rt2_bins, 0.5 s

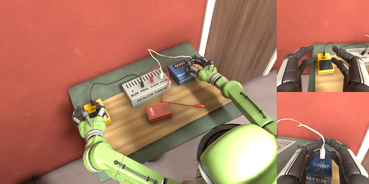R 654 -172 107, 99 15 -6, 15 -99 6, 0, tips 19 0 146, 18 6 146, -18 11 146, -18 -13 145. L 572 376 210, 94 -13 -32, -14 -99 0, 49, tips 18 33 147, 18 -32 147, -18 -33 147, -18 32 147. Base. Camera 25 379 956, 56 -23 -80, -47 -88 -8

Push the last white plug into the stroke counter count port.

0 127 128 125 128 128 128 255 128 128 128 128 128 128 128 128 128 128 128 128 128 128 128 128 128 128 155 128 128 128 128 128 128 128 128 128 128 128 128 128 128 128
